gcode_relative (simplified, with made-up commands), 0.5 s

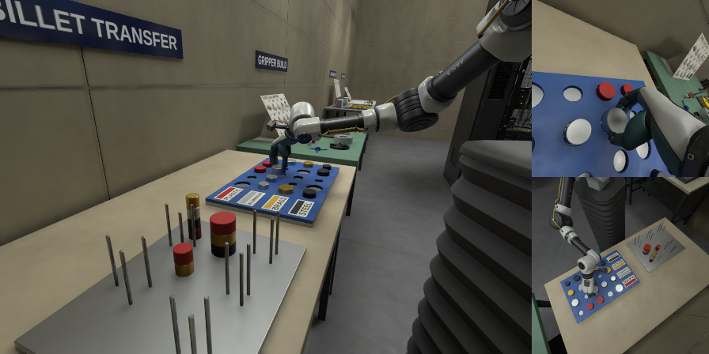R 369 -664 41, 0 0 -100, 42 -91 0, 44, tips 15 16 124, 24 76 126, 5 75 126, -10 43 56, -22 42 51. Base. Camera 463 276 339, -5 -94 -34, -100 4 3

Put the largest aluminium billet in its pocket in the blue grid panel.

G91 G1 X-0.6 Y-2.9 Z-3.8 A0.0 B0.0 C0.0 S28.7
